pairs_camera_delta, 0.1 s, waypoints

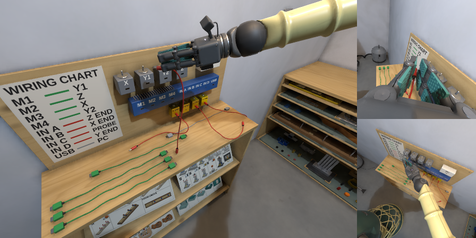R -36 -168 463, -97 20 14, -2 -65 76, 11. Camera 1387, 1 -77 -64

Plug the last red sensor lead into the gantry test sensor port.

position x=+37 y=+4 z=+31 rotation rx=+0.3 ry=+1.3 rz=+0.6 grip=-11
